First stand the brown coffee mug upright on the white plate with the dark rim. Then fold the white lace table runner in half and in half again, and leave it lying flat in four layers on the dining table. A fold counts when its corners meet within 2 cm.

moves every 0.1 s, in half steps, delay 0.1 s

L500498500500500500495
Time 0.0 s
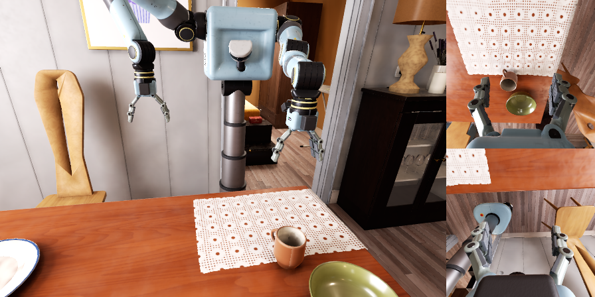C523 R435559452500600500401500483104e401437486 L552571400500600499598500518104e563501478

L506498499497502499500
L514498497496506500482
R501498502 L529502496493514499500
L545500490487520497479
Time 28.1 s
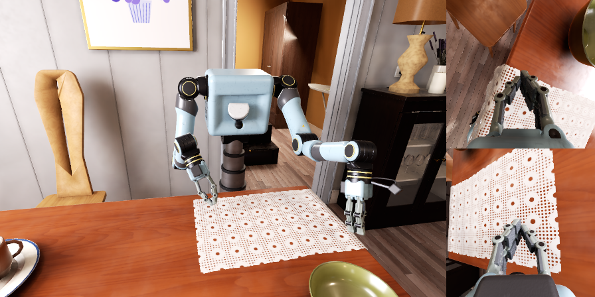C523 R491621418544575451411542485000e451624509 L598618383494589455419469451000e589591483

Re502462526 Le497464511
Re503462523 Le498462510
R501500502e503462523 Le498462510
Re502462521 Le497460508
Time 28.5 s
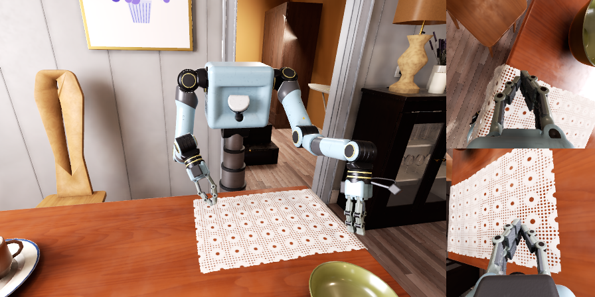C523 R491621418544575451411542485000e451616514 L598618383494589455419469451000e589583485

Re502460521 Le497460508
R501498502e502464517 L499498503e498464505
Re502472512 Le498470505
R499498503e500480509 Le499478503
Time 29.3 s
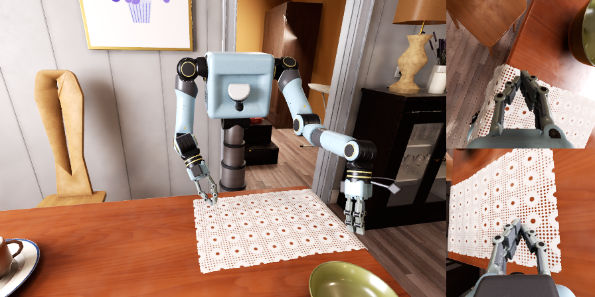C523 R491620418544575451411542485000e452604520 L598618383494589455419469450000e589570487

hold
hold
R505498506504498500500 L500502500
R511502512509498500500 L498510501
R521506523517496498500 L499522503
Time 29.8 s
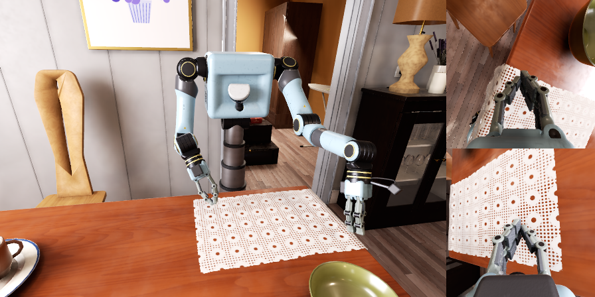C523 R491621419544576453411542486000e453604520 L598619383494589455419469451000e589570487

R530508532524492499500 L500532504499500498500
R535510536529490499500 L500532504
R534512539530492498500 L499528503
R530514536530492498500 L498520501
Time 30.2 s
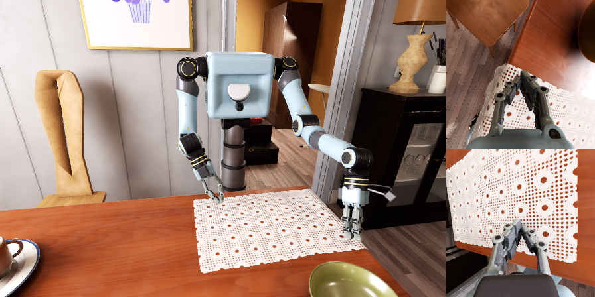C523 R497623425547583469412546489000e458604517 L598625383494589455418470451000e588571488

R526514529526492498500 L500514500
R516518519515496499500 L500512500
R506520508 L501510502
R502516504 L499506503
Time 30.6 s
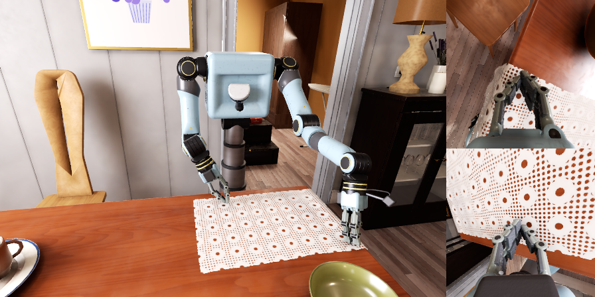C523 R502627430548586483413548493000e463603514 L598628383494589455418470451000e588571488

R500508500
R500504500 L499508503
hold
hold
R489504497499498503500 L491506500501500502500
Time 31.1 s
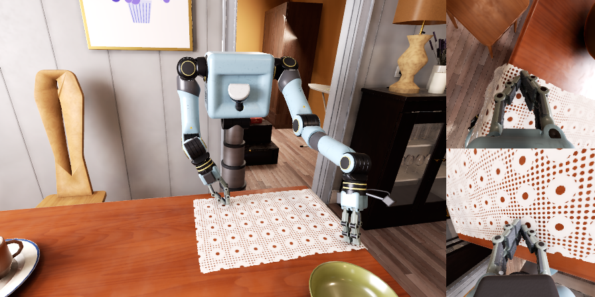C523 R502628430549586482413548493000e463603515 L598628383494589454419469451000e588571488

R478504491498498505500 L481504498501498506500
R458506484495496507500 L462504497499496512500
R441506474494494510500 L447504494498494514500
R430506469493494513500 L443502494500492518500
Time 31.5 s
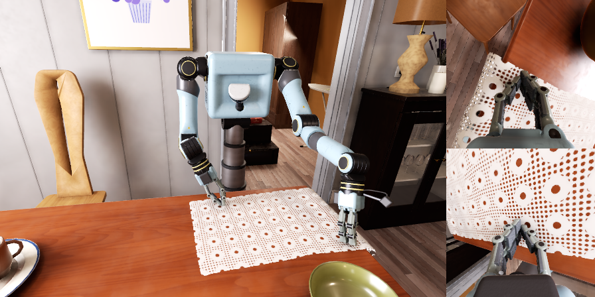C523 R496628428546587481411545490000e459603514 L594628383490588454421465449000e587571488

R429506463491492514500 L444502495501492520500
R429508458489490514500 L445502499501490520500
R430508455487488514500 L448502500501488520500
R431508454487486514500 L452502502504486521500
